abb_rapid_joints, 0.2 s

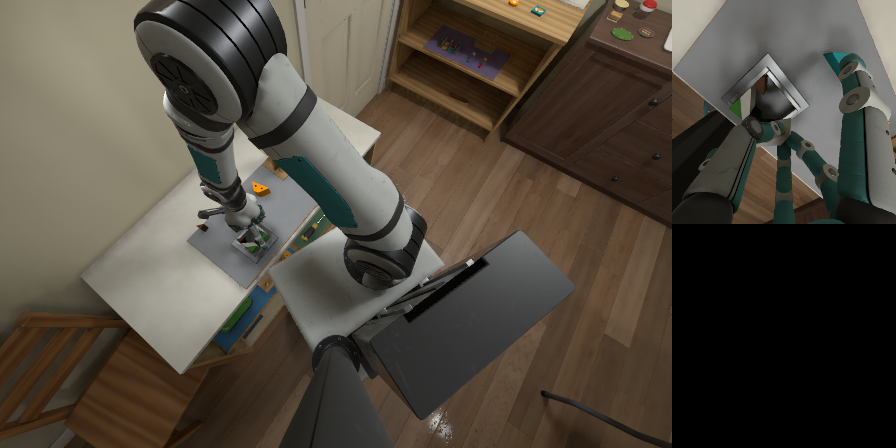R joints -32 31 129 -1 18 106, 397 208 104, 3 1 -100, 29 -96 0, 8, tips 0 -13 147, 94 -31 143, 5 7 146, -8 11 147, -89 -29 145. Torso joints 756. Camera -12 158 895, 30 -20 -93, -55 -83 0
MoveAbsJ [-31.7,31.1,129.5,-0.9,17.7,105.8], vmax, fine, tool0;
g_MoveTo 7.6;
Set_thumb [0.0,-12.6,146.8];
Set_index [93.9,-30.7,143.3];
Set_middle [5.1,7.4,146.1];
Set_ring [-8.0,11.2,146.7];
Set_little [-89.1,-28.8,144.9];
Set_torso [755.5];

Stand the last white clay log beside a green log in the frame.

MoveAbsJ [-32.1,31.6,129.2,-0.4,17.5,105.7], vmax, fine, tool0;
g_MoveTo 0.0;
Set_thumb [0.0,-3.2,141.7];
Set_index [93.0,-30.1,143.7];
Set_middle [1.2,2.2,142.2];
Set_ring [-3.6,2.5,141.8];
Set_little [-88.7,-28.6,145.1];
